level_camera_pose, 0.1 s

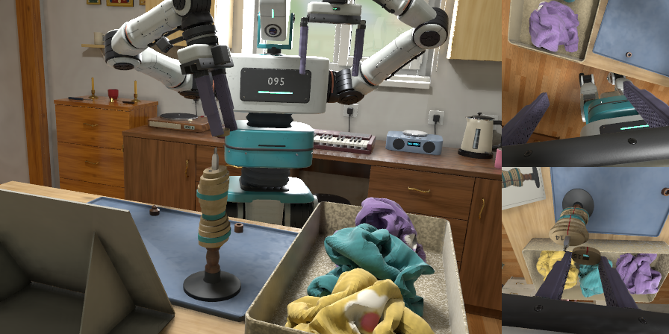R -48 168 954, 28 95 -13, 45 -1 89, 47. L 206 59 1253, 0 100 0, -100 0 -7, 128. Base. Camera 514, 1 25 97, 100 -4 0
R488542488528595487545499589047 L552515563500600500400500493128 B500500500

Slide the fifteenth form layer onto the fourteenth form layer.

R487543481528595488539500592039
